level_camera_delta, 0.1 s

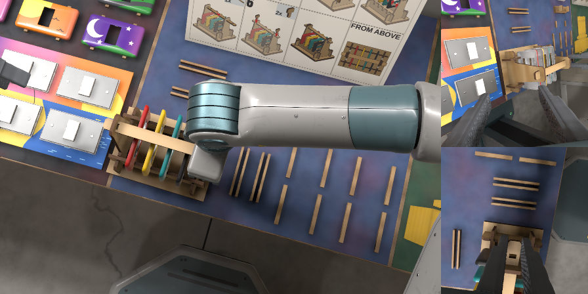R 8 855 167, 1 100 0, -29 0 -96, 19. L -326 791 280, 69 69 -21, 67 -72 -20, 70. Base. Camera 1001, 2 98 21, 100 -2 0

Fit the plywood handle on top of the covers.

R493500503500500500481 L500500500 B500500500
